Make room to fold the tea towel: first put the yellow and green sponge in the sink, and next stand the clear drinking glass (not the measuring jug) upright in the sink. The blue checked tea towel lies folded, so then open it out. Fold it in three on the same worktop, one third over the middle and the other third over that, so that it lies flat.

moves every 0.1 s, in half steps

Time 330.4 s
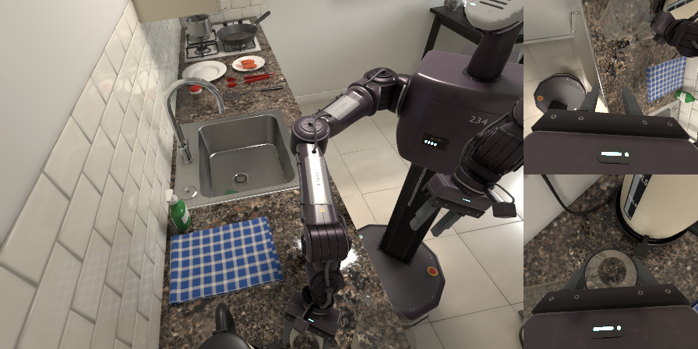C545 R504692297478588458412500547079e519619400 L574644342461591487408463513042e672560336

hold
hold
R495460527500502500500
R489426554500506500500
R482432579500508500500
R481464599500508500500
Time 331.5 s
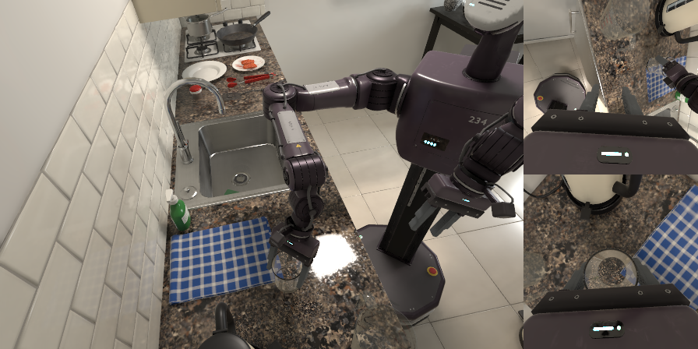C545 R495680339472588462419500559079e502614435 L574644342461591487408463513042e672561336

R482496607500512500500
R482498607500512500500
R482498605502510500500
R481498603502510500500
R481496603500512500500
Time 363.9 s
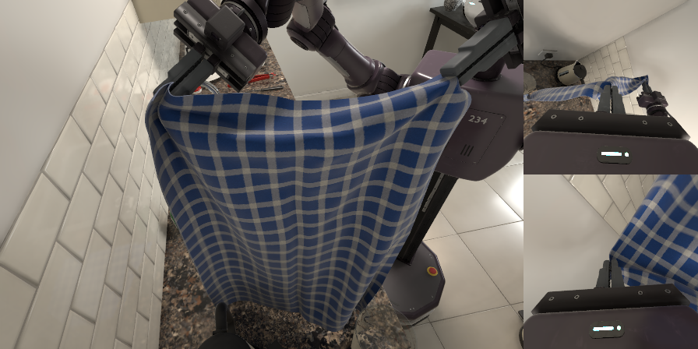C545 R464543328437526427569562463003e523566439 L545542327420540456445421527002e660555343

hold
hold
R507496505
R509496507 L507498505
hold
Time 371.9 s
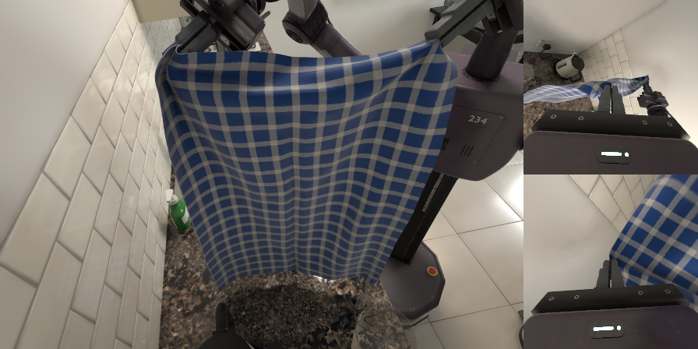C545 R464539345437526427569562463003e521567452 L546539343420540456445421527002e660550352

hold
hold
hold
hold
hold
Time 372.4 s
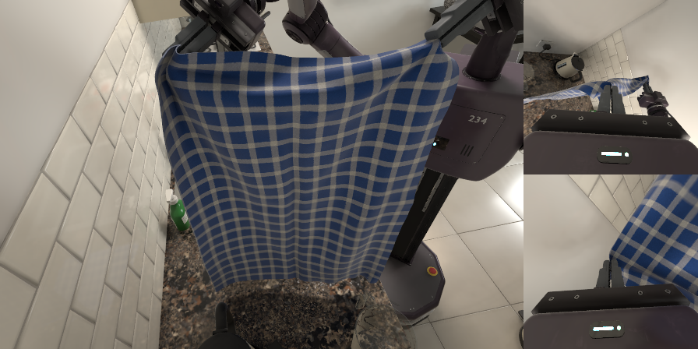C545 R464539345437526427569562463003e521567452 L546539343420540456445421527002e660550352

hold
hold
hold
hold
hold
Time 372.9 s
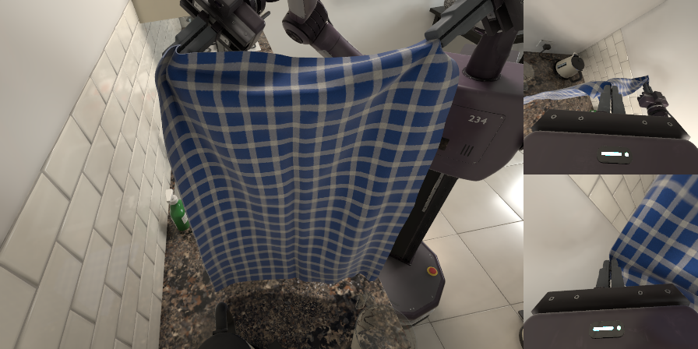C545 R464539345437526427569562463003e521567452 L546539343420540456445421527002e660550352

hold
hold
hold
hold
hold
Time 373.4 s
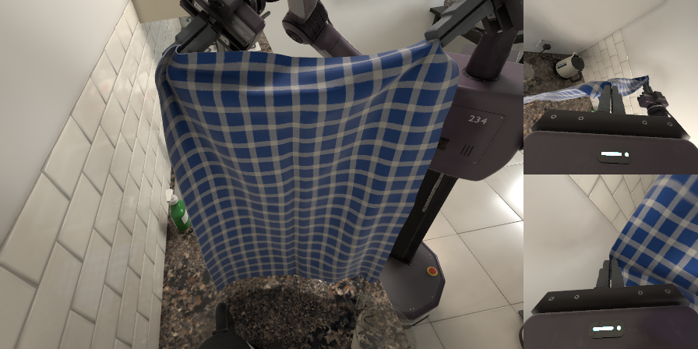C545 R464539345437526427569562463003e521567452 L546539343420540456445421527002e660550352

hold
hold
hold
hold
hold
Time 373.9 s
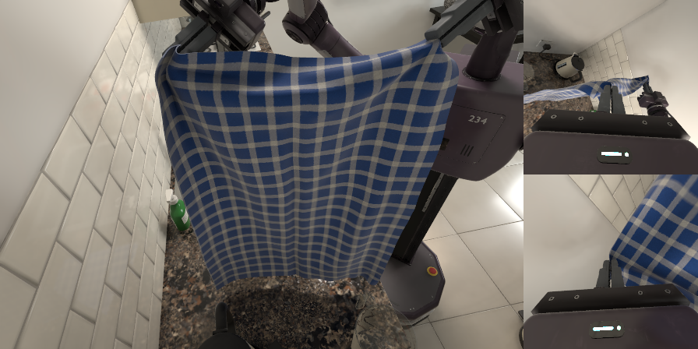C545 R464539345437526427569562463003e521567452 L546539343420540456445421527002e660550352

hold
hold
R508498481 L507498479
R511498460 L511500458
R513500448 L513500448
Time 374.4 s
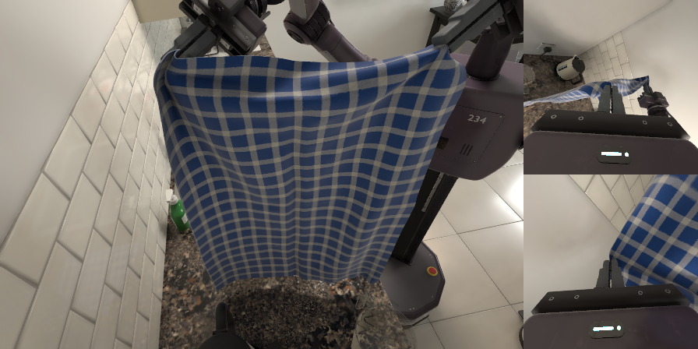C545 R465539341437526426569562463003e522566449 L546539339420540456445421527002e661551350

R513502446 L511500448
R512498452 L512500452
R510500466 L510502466502500502500
R508514503500502500500 L508514501510506503500
R505528540502504502500 L505528540517512504500
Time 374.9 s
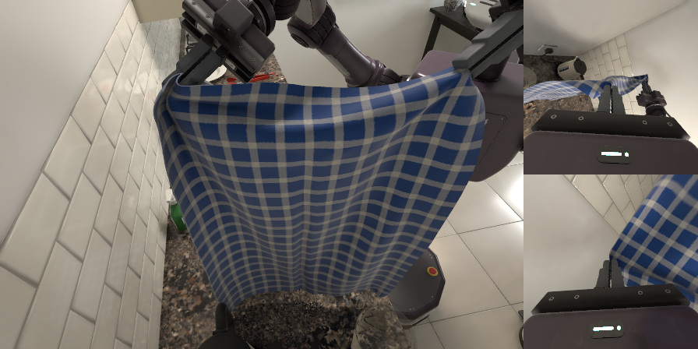C545 R467542331436526427569562463003e523565441 L548542329418542461447419524002e663555344

R502534562504502501500e479516555 L504536562521514505500
R503538566506502499500 L503538566525514507500
R504540562506502499500 L504540562527516505500
R503540556506502499500 L503540556527518503500
R503540550506504499500 L505540550528518500500
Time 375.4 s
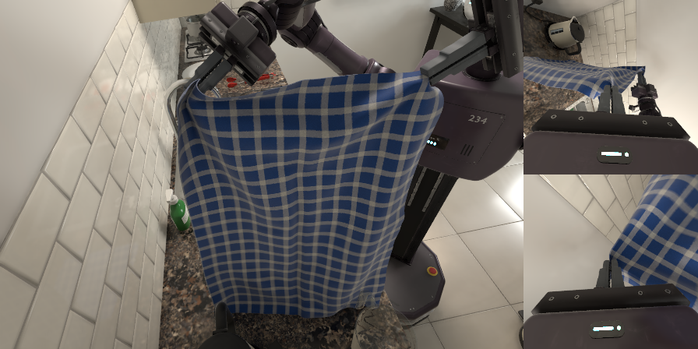C545 R467552347435529430568564464003e518571458 L548552345413545481453413513002e666561334

R504536546506504501500 L504540548532520500500
R504536546506502501500 L504538548532520500500e501534464
R504538548506502499500 L504536548532520498500
R505536550504502499500 L504536548532520498500
R504534544504502499500 L506534544530518498500
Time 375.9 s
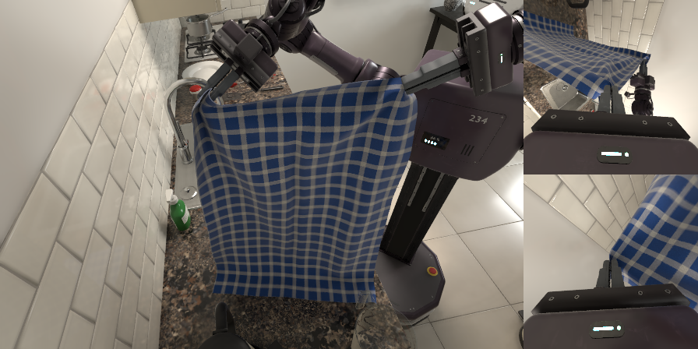C545 R467564361433533433567566466003e514580469 L549564360413547514452413493002e666571324

R503520524504502499500 L505520526518512500500
R505504507 L505506507
hold
hold
hold
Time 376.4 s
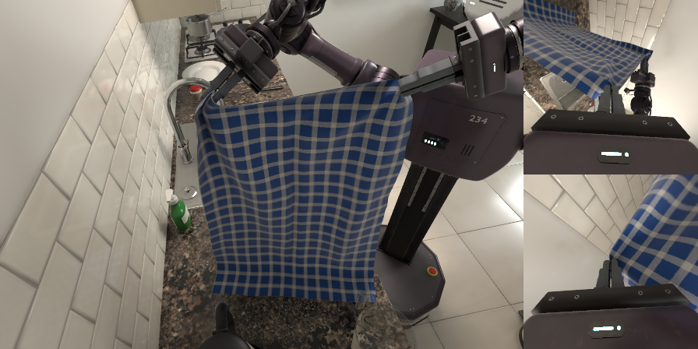C545 R468566363433534434567566466003e514582471 L549566361414546520451413491002e666575321

R502498502
R500500500
R500500500 L500500500
R502498500 L502498500502500500500
hold
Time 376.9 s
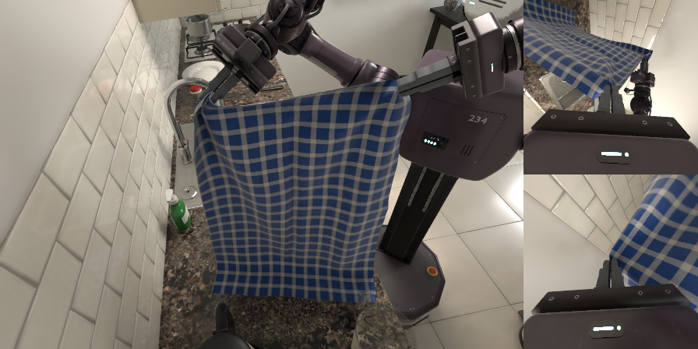C545 R467567363433534434567566466003e514582471 L548566362414547520451413490002e665575321

L504498501500500500500
hold
hold
hold
hold
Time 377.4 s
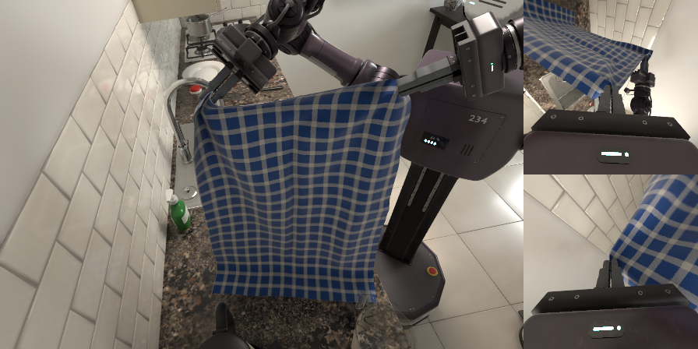C545 R467566363433534434567566466003e514582471 L548566362414547520451414490002e665575322

hold
hold
hold
hold
hold
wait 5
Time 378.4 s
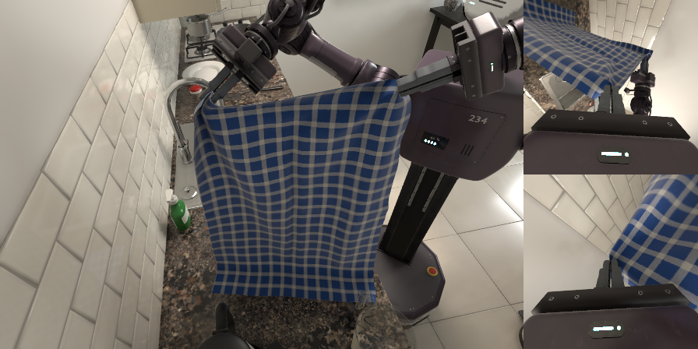C545 R467566363433534434567566466003e514582471 L548566362414547520451414490002e665575322

R504528534500498498500 L504530532512508496500
R503560568497496496500 L504562562525516491500
R501570583497496494500e484598559 L501572572529518488500
R501570583497496494500e490602550 L502570574529518488500
R503570580497496494500 L503570570529518488500
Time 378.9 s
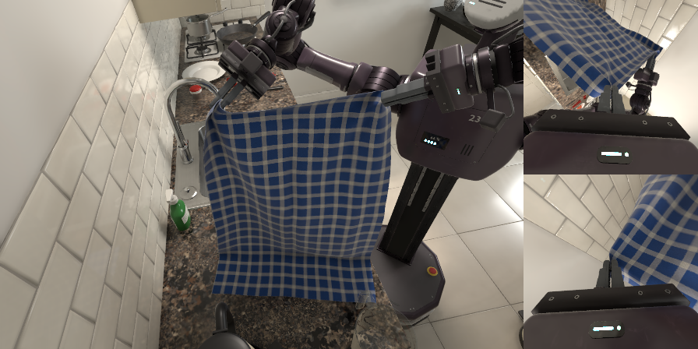C545 R467579377436535432570564467003e511602484 L548579374420548537443420482002e660585316

R506568578497496494500 L507568566529518490500
R506568576499496494500 L507568566529520490500e473556481
R504568576499496494500e537590550 L507568568529520490500e468556488
R504570578497496494500e554584557 L505568570529518488500
R503572580499498496500e566570558 L505568570527518488500
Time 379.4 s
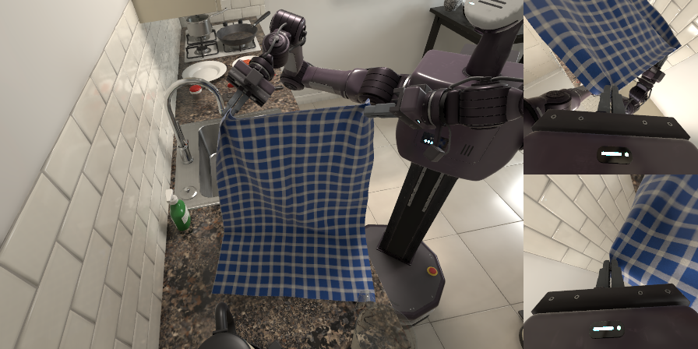C545 R467601401441537428575558468003e521629499 L549601395436541565429435472002e652601311

R504570578507500495500e565544552 L505570570523516489500
R504572576515502494500e565518550 L505574570521514489500
R504574574519504493500e567500550 L505574572517514488500
R506574574521506493500e571486549 L505574572515514488500
R506574576524508495500e575476547 L505576572515512488500
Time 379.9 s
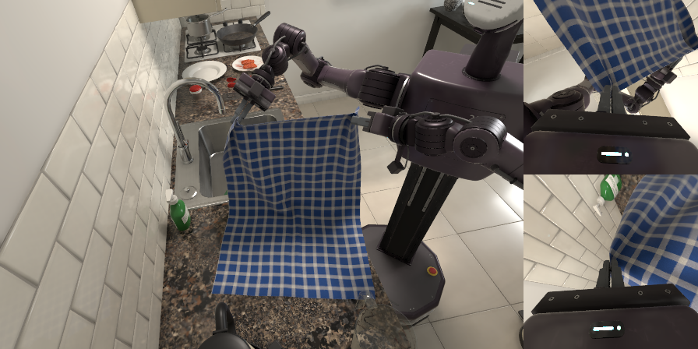C545 R468622423441550436577558474003e541634513 L549622415451534580418449472002e640617313

R504574576524508495500e574464541 L505576572517512488500
R504576576524506495500e571466533 L505576572517514488500
R504576576524506495500 L505576572515514488500
R504576574521506493500 L505576572515512488500
R503576572521508493500 L505574570515512488500
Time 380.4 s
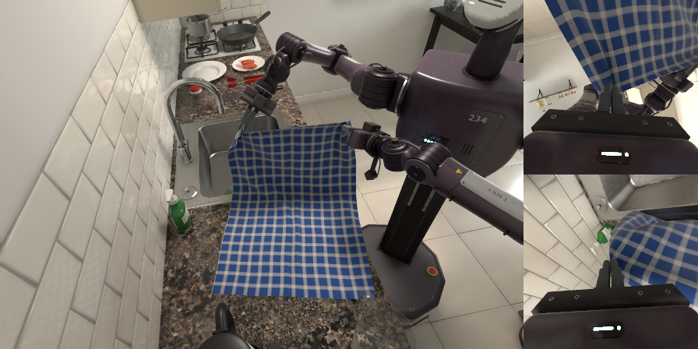C545 R468644444441565452579558482003e560629521 L550643436466527590410464476002e628634320

R505572568522508495500 L504568564509508493500
R506568564521506493500 L506564558504502497500
R506566560519506493500e516496502 L505562554502500500500
R506566558519506493500e514500502 L505560554
R504566558519508493500 L505560554
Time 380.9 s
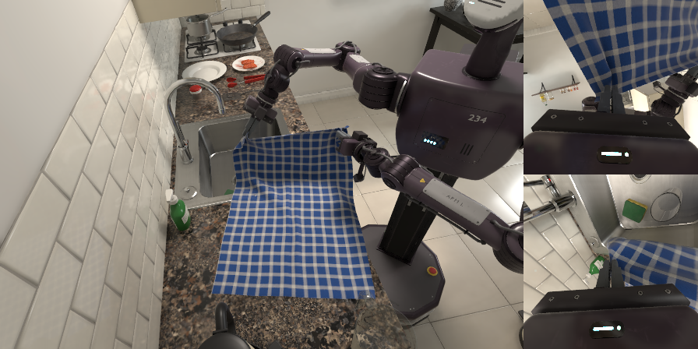C545 R469664461443577470582556488003e568627523 L550662453470523593408468478002e621646330

R504568558520508495500 L505560556
R506568558518506496500 L505560556502500502500e479532541
R506566558517506494500 L505560554
R506566558519508493500 L505560554502500500500
R506566558519508493500e496496501 L503560554
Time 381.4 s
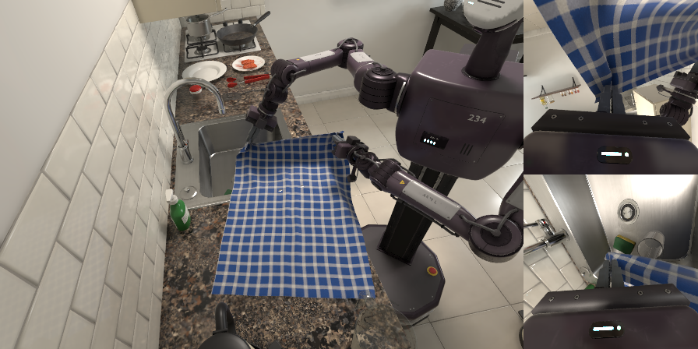C545 R470684478447584488585553492003e571625523 L551679468470521593408468478002e616656342

R506566558519506493500e494504499 L505562554
R505560554518506496500 L505556550
R504536532512504498500 L504534532500498502500
R503508510
R504496499 L504498497500500500500
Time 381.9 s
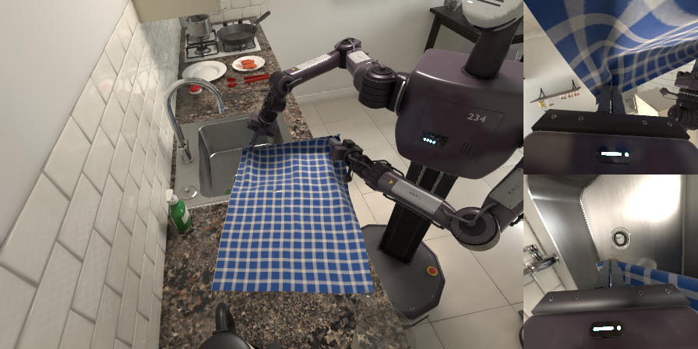C545 R470696488450587501586550495003e570625523 L551691479469521593408467477002e615662351

L504498497
hold
hold
hold
hold
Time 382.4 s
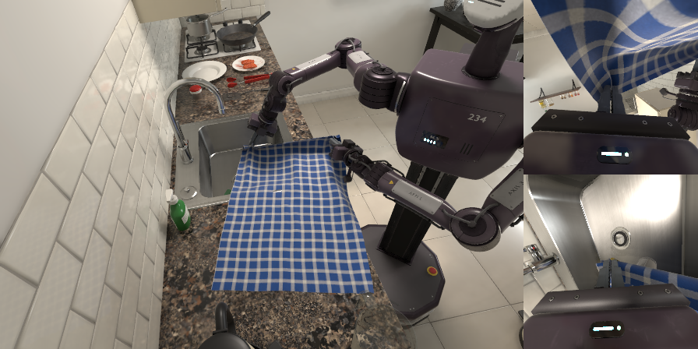C545 R471696488450587501586550495003e570625523 L551691478469521593408468477002e614662351

hold
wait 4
R498460472487496506500 L501468476498500502500
R496422442475494509500 L497436450495500505500
R496414426473494510500e502512500 L497428434491500505500
R496422420475494509500e490518497 L497434428492500503500
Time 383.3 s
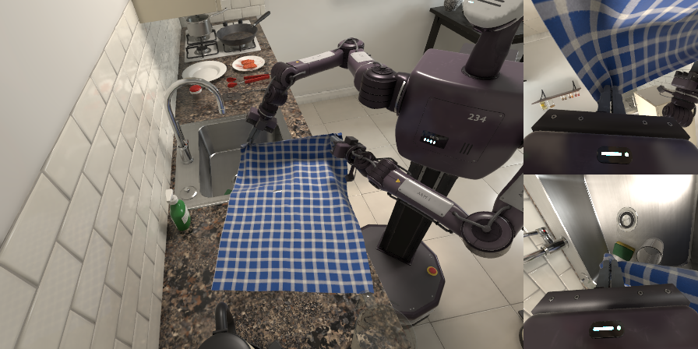C545 R470685480446584489584553492003e572626523 L550682471469523592409465478002e615656342

R493430416474494505500e473514495 L494440422492502499500
R494438412476494501500e463508497 L493446418490502497500
R494448406476494501500e453506492 L495454414490502499500
R495458400478494501500e446510489 L496464408490502499500
R497480398487496496500 L495486402487502496500
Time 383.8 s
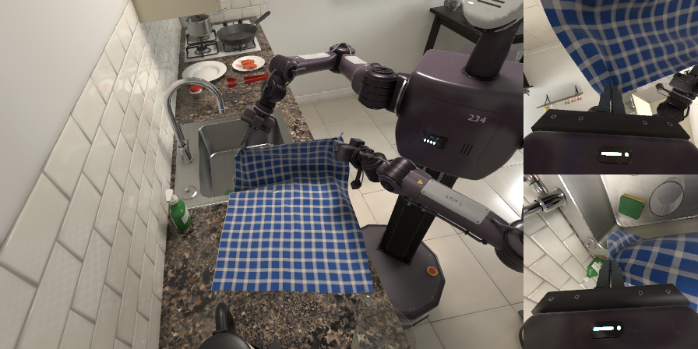C545 R467668452445576466583553483003e561629522 L548667445469533589409463482002e622641327

R497504400496496488500 L495506402487502492500
R495526402502498486500 L493524404487504492500
R496538408504498485500 L494538408487504492500e517466480
R496548412506498483500 L494548412487502490500e514468484
R499556417508500483500 L497554418487502490500
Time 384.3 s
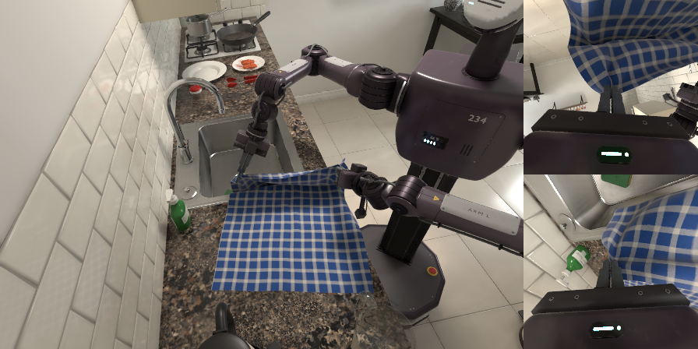C545 R464676425457583466590541486003e534623511 L545674418475546585406469489002e629631319

R500566425512500484500 L498562426485504492500
R502572435516500484500 L499568434485504492500
R501570447516500484500 L499566444485502492500
R500562458514500486500 L500560456487500494500
R502554469513500488500 L502552469490500497500
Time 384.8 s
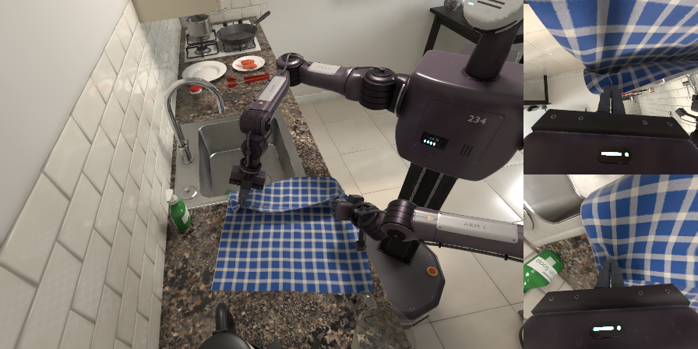C545 R463695407471593478596528490003e513619490 L544692400480559579403475494002e628629319

R503544479509500493500 L503544479492500499500
R505524489506500497500 L505526489496500499500
R504506497
hold
hold
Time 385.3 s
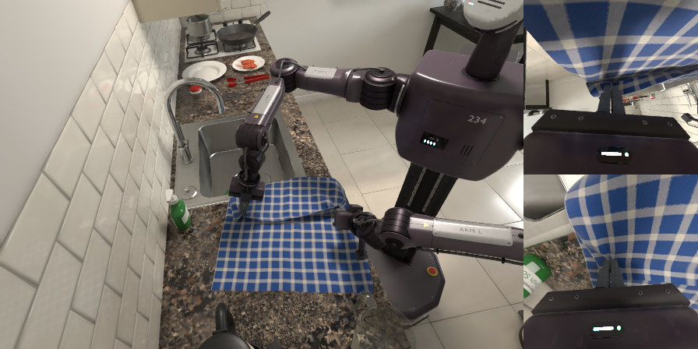C545 R463702404474595483596525491003e509619484 L544698397481561577403475495002e627630320

hold
hold
hold
hold
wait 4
R502498498500500500512 L504500497500500500512
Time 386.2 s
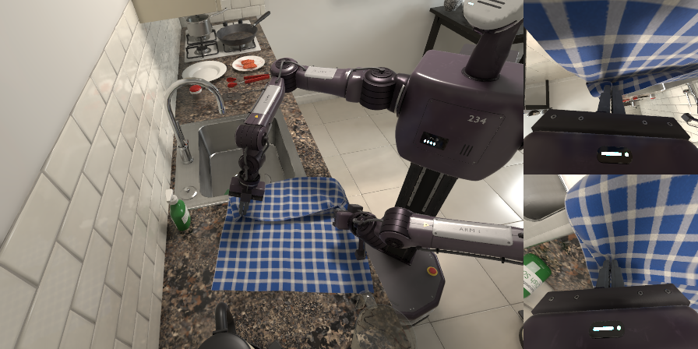C545 R463702404474595483596525491003e509619484 L544698397481561577403475495002e627630320

R501498496500500500526 L503500494500500500526
R503498494 L501498494
R503498492500500500531 L501498492500500500524
R502498482 L502498482
R500496470500498500523 L502496469498500500504
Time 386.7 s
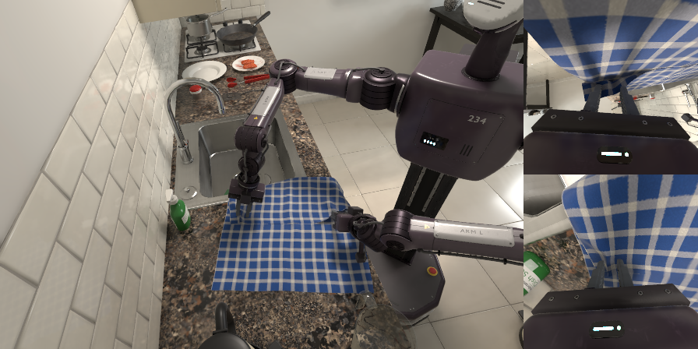C545 R463702402474595483597525491030e508620481 L544698395481561577403476495034e628629319

R501474462500492502500 L503480461498496500500
R502450457501486504504 L506462455498488498504
R502438453503478506500e485484466 L513440448494480499500e545462472
R504440451505472505500 L517428447492474499500
R503458461505468507500 L513448460496470497500
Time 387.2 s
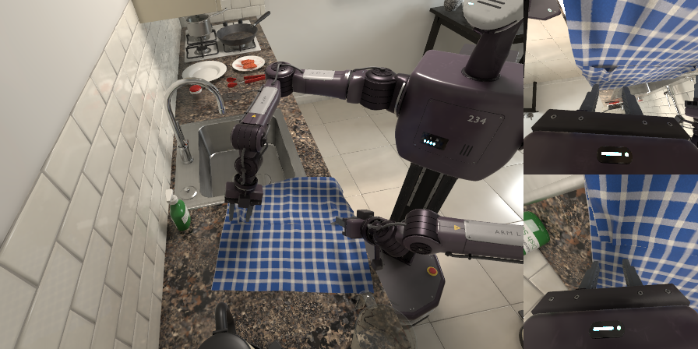C545 R463690389474595480596528508042e504617472 L545686381471565570405476482042e639621313

R503482477505466509500 L505476475499466496500
R502492484505466507500 L502490482500464498500
R502492484507466507500 L502492482500464498500
R504490481507466509500 L505492479500466498500
R503492479505466509500 L507494479500466498500
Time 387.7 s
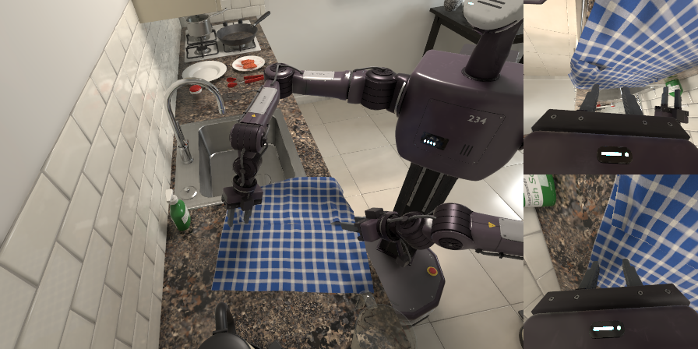C545 R462687383474594478585533541042e503616469 L546682375451567556415479452042e650624310

R503492477505466507500 L507494477500464498500
R503494477505466507500 L507494475500464498500e524502497
R503494477505466509500 L507496475500466498500e520500497
R503496477507466509500 L507498477500466498500e518504498
R505496477507466509500 L509500475500464498500e516504498
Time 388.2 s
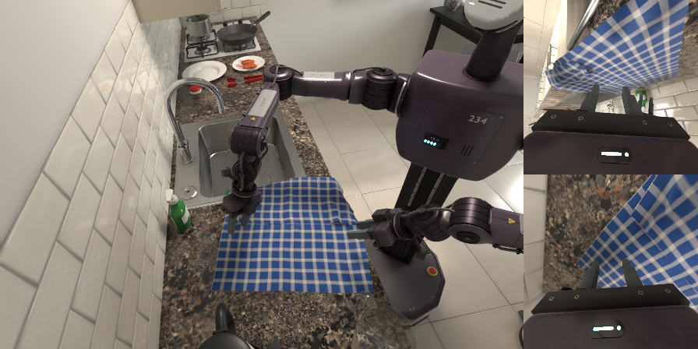C545 R462686377475593474564536568042e502615465 L547682368437568537436480426042e658625308

R505496475505466507500e497490476 L507500475500464498500e510502499
R503496477505466507500 L507504475500464498500e504504499
R503496475505466509500 L507504477500464500500e500506502
R505500477507466509500 L507506477502466502500e502508502
R503498477507466507500 L505508475504466503500
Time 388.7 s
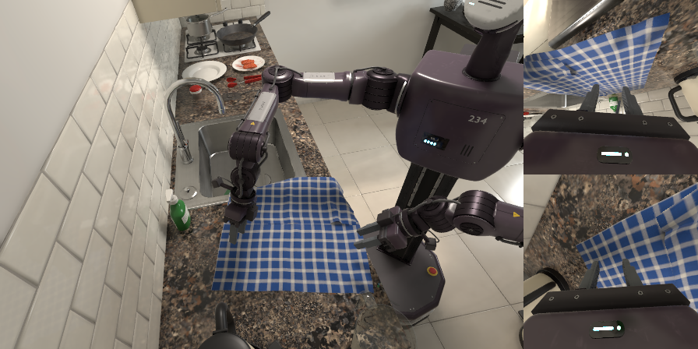C545 R463686370477593472535535587042e501613459 L548683361428568514465481408042e660626308

R503498477505466507500 L505510475505466505500
R503500477505466509500 L505512477507466507500
R505502477505466509500 L505514477507466509500
R503504477505466509500 L505516477505466509500
R503506477507466509500 L503516477505466509500
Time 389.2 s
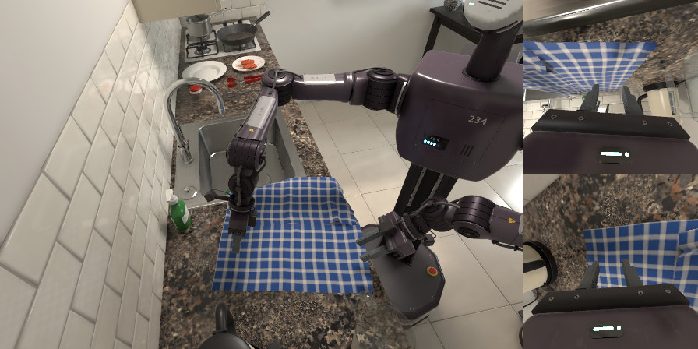C545 R463686364479593470505531595042e501613454 L548686354423564495495486401042e662633309

R501506478507466509500 L501518478507466509500e495522505
R503506475505466509500 L501520476507466507500
R503506475504466512500 L503520477505466507500
R501508478506468511500 L503520477505466509500
R503510479505468509500 L505520477507466509500
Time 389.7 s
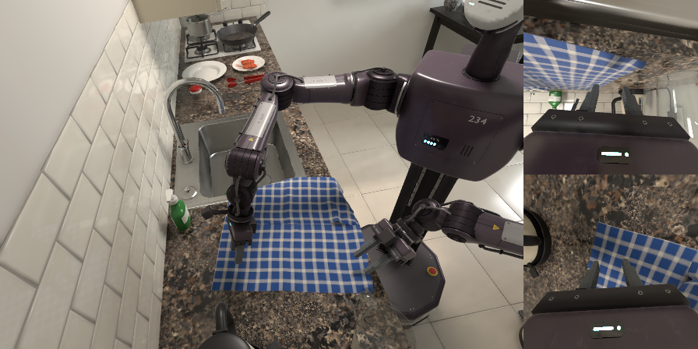C545 R462689356480593469467523592042e501612447 L548692347424558471532494405042e660640311

R503510477505466509500 L505520477507466509500
R503512477506466511500 L505520479505468507500
R501512478506466511500 L504512487503482506500
R501512478505466509500 L504502497500494502500
R501512480505466509500e505494463
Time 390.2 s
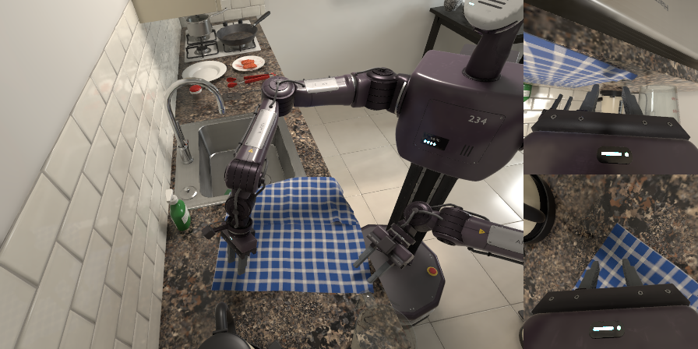C545 R462693350482593468437514577042e501613440 L549697343429556457552500414042e657644313

R501512480506466511500
R503510477506468511500
R503514479505468509500
R501512480505466509500
R502512482505468509500
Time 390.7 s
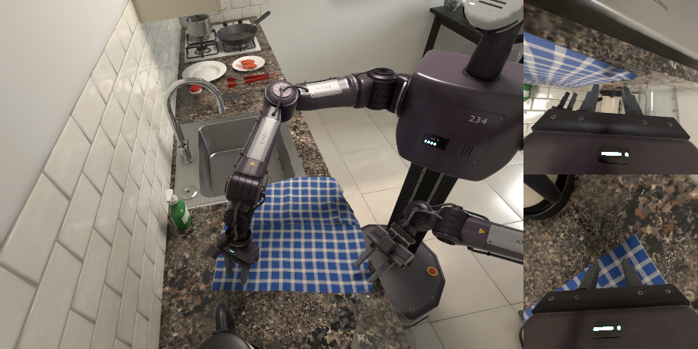C545 R461697344484593468415503552042e503612432 L549697343429556457552500414042e657644313

R502506488503480506500
hold
hold
hold
hold
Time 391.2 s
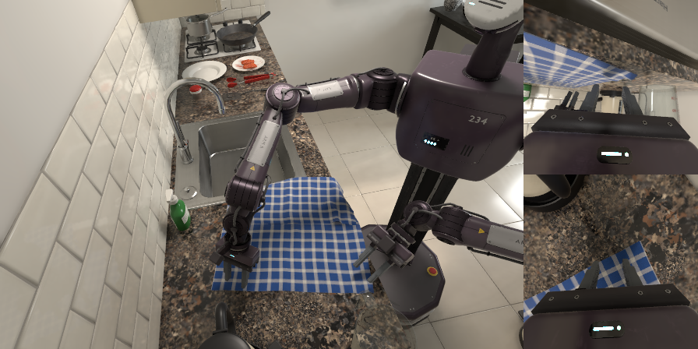C545 R461698342484593468411500545042e503612430 L549697343429556457552500414042e657644313

hold
L502500498
R506496499
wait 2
R502498502
hold
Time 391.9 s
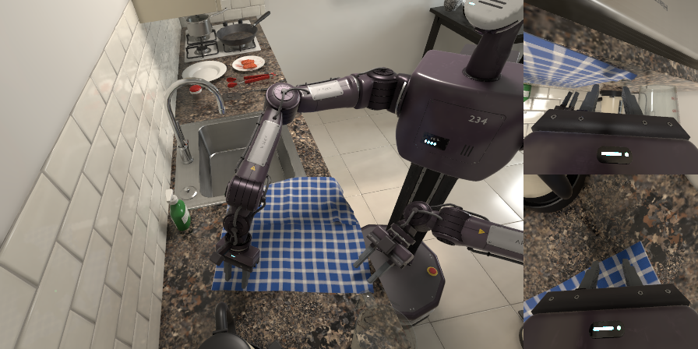C545 R462698342484593468411500545042e503612430 L549697342429556457552500414042e657644313

R502504502 L504506499
R504516501 L504518497
R504524499 L501526496
R502526500 L503528496
R502520502 L504522497
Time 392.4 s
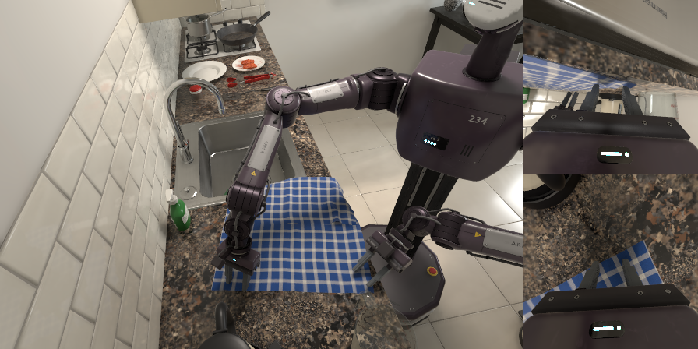C545 R461703342484593468411501545042e503614429 L549702342429556457552500414042e654641312

R504508501
L504506499
hold
hold
R502504502500500500490 L504506497502500500490
R501504504500500500490 L504506497502500500490
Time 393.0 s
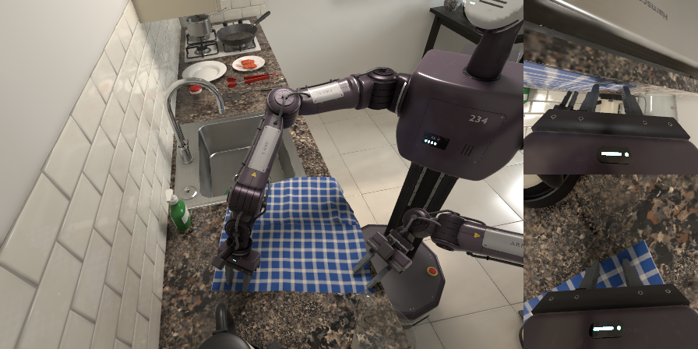C545 R462704342484593467411500545042e503615429 L549702341429555457552500414042e654640312

R502504502502500500490 L504506499502500498490
R504504501502500500490
R502504502500500500490
R501504504500500500490 L504506499500500500490
R501504504500500500490 L502506500500500500490e496494499
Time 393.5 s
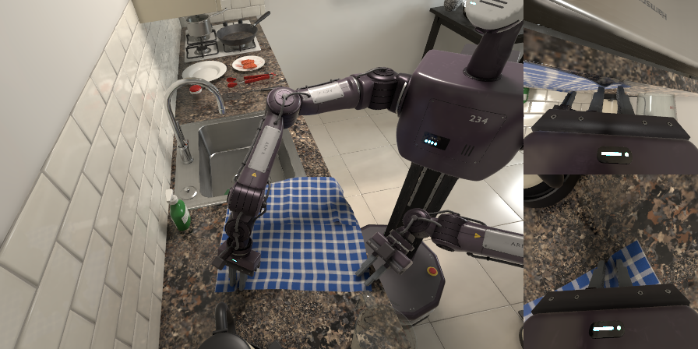C545 R462704341484593467411500545014e503615429 L549702341429555457552500415022e654640312

R502504502500500500490 L503506504502502498490
R501504504502502500493 L504506501502500498490
R501504504502500500495 L506506499502500498494
R499504504500500502500 L506506499500500498494
hold
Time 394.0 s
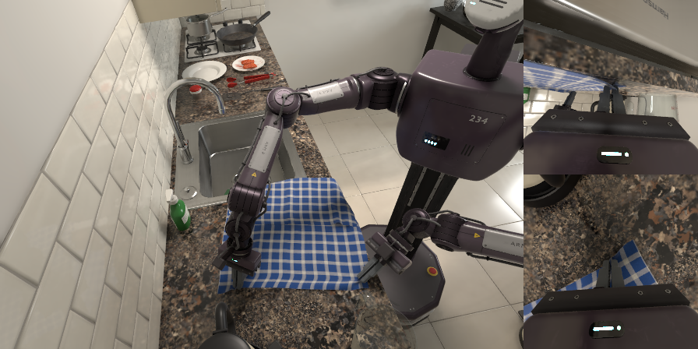C545 R462704341484593467410501545003e503615429 L548702341428555457551500414003e653639312

hold
hold
L508506499502500498495
hold
hold
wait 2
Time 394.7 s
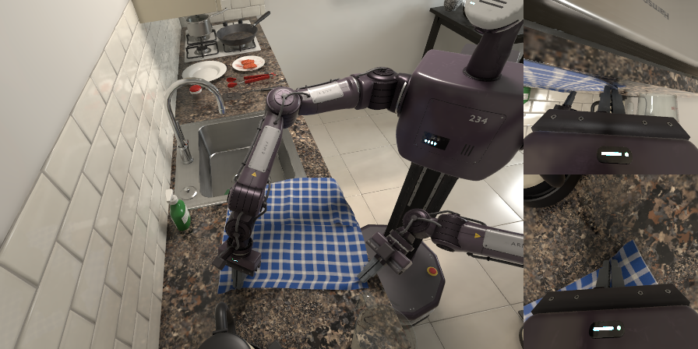C545 R462704341484593467410501545003e503615429 L548702341428555458551501414002e653639312

R501486510496502501500 L507488505491508495500
R504466518488502502500 L508472511481516490500
R504452518484500502500 L506460515476518489500
R507448519484500502500 L506456517477518491500
R508450517486500502500 L508456515479518491500
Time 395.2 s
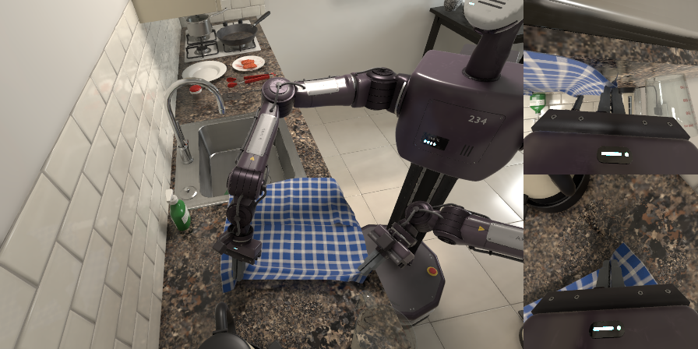C545 R463696345484589458411505544003e501613442 L549695344426553459539484409002e653636311

R508454515486500502500 L506460511481516492500e501488496
R505470507 L505478505487510496500e498490498
hold
hold
hold
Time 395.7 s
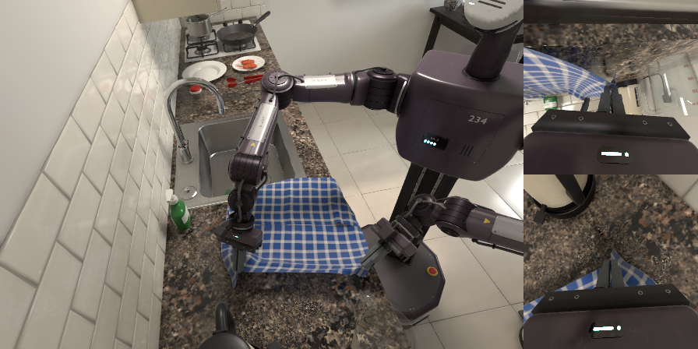C545 R464690347483587453410507544003e501612448 L549690346425552460531474409002e654634310

hold
hold
hold
hold
R502484512494502501500 L503488510489512495500
